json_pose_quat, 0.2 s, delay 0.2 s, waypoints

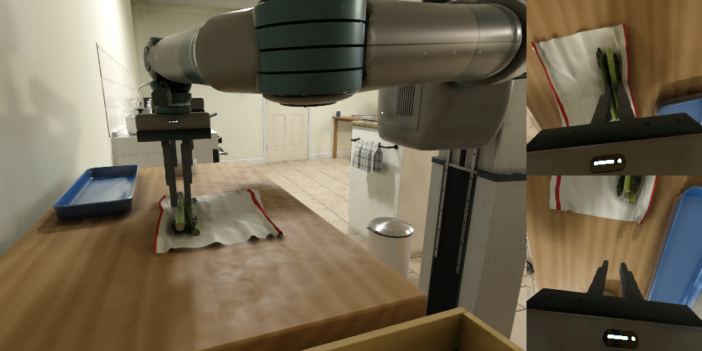R 671 -105 71, 0 -1 -100, 98 19 0, 28. L 641 144 44, 0 1 -100, 99 13 0, 15. Base. Camera 539 742 235, -10 -96 -24, -99 11 -2
{"right": {"position": [0.671, -0.105, 0.071], "rotation": [0.002, 0.635, 0.772, -0.003], "gripper": 0.028}, "left": {"position": [0.641, 0.144, 0.044], "rotation": [0.004, -0.660, -0.751, -0.001], "gripper": 0.015}, "base": [0.000, 0.000, 0.000]}

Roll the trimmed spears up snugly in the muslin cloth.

{"right": {"position": [0.670, -0.105, 0.070], "rotation": [0.001, 0.635, 0.772, 0.000]}, "left": {"position": [0.641, 0.144, 0.046], "rotation": [0.004, -0.660, -0.751, 0.001], "gripper": 0.040}}
